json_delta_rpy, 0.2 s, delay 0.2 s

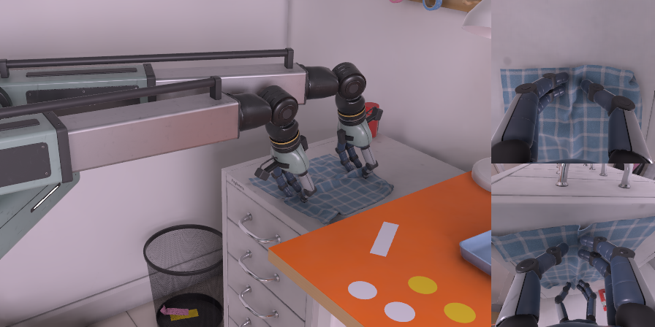R 595 391 680, 16 35 -92, -77 63 11, 14, tips 0 -15 146, 12 19 147, -12 14 147. L 720 538 680, 17 28 -94, 69 -72 -9, 20, tips 0 20 146, 12 -14 146, -12 -19 147. Camera 700 -689 1271, -18 88 -44, 98 20 0

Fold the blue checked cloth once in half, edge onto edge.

{"right": {"position": {"x": -0.2, "y": 0.2, "z": 0.0}, "grip": 0.00, "thumb": {"thumb_x": 0.0, "thumb_y": 3.5, "thumb_z": 0.0}, "index": {"index_x": 0.0, "index_y": -2.0, "index_z": 0.1}, "middle": {"middle_x": 0.0, "middle_y": -2.8, "middle_z": 0.0}}, "left": {"grip": 0.05, "thumb": {"thumb_x": 0.0, "thumb_y": -3.5, "thumb_z": 0.0}, "index": {"index_x": 0.0, "index_y": 2.8, "index_z": 0.1}, "middle": {"middle_x": 0.0, "middle_y": 2.4, "middle_z": 0.0}}}
